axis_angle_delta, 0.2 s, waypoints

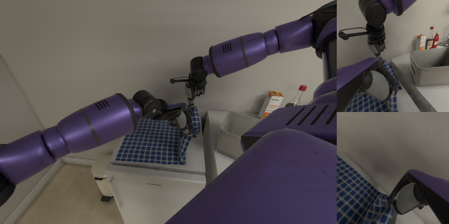R 707 -719 188, -6 -8 -99, 76 -64 0, 0, tips 27 68 217, 29 93 218, 11 79 110, -17 75 98, -38 73 89. L 511 -517 186, -35 -31 -88, -59 81 -5, 0, tips 27 -76 214, 28 -101 219, 12 -79 109, -18 -75 98, -39 -73 89. Head -38 34. Camera 112 -54 730, 65 -51 -57, -61 -79 1

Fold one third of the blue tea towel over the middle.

right position: 0.0 -0.2 0.2; rotation: -0.50 0.86 -0.11 0.6; thumb: 0.2 2.8 -1.1; index: 0.5 -2.4 -1.1; middle: 0.0 0.0 0.0; ring: 0.0 0.1 0.0; little: 0.1 0.0 0.1
left position: -0.1 -0.1 0.1; rotation: -0.77 0.64 -0.08 0.5; thumb: 0.2 -1.9 -0.8; index: 0.5 3.0 -1.2; middle: 0.0 0.0 0.0; ring: -0.1 0.0 0.0; little: 0.1 0.0 0.0
head: 0.0 -0.2
